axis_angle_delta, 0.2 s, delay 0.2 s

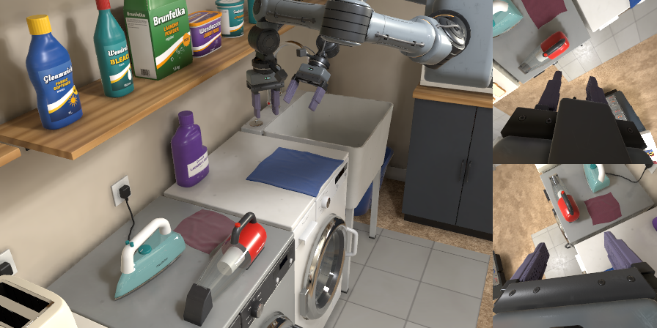R 439 213 416, 18 66 -73, 97 -26 0, 94. L 452 417 465, 0 0 -100, -68 -73 0, 44. Base. Camera -189 1585 1042, 46 -74 -49, -87 -50 -5

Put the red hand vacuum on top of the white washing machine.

right position: 0.0 0.1 0.0
left position: 0.0 0.1 0.0; rotation: 0.73 -0.62 0.28 0.1
base: 4.0 4.6 4.8
